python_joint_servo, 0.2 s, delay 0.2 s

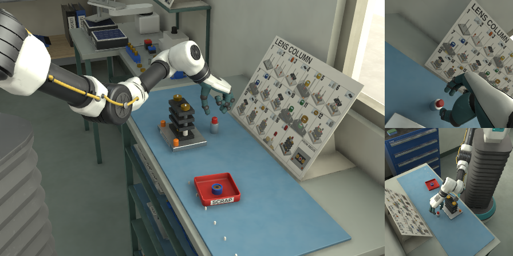R joints 43 10 51 -19 -69 49, 627 -410 961, 0 0 -100, 62 -78 0, 36, tips 15 22 124, 24 73 126, 7 72 126, -10 40 66, -22 39 59. Torso joints 459. Base. Camera -526 -709 1593, 82 27 -51, 31 -95 1
arm.servo_j([0.755, 0.183, 0.890, -0.340, -1.202, 0.851])
arm.gripper.move(0.036)
arm.move_thumb(0.015, 0.022, 0.124)
arm.move_index(0.024, 0.073, 0.126)
arm.move_middle(0.007, 0.072, 0.126)
arm.move_ring(-0.010, 0.040, 0.066)
arm.move_little(-0.022, 0.039, 0.059)
torso.move(0.459)
base.move(0.000, 0.000, 0.000)

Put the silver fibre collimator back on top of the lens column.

arm.servo_j([0.746, 0.185, 0.888, -0.326, -1.181, 0.829])
arm.move_thumb(0.015, 0.021, 0.124)
arm.move_little(-0.021, 0.039, 0.059)
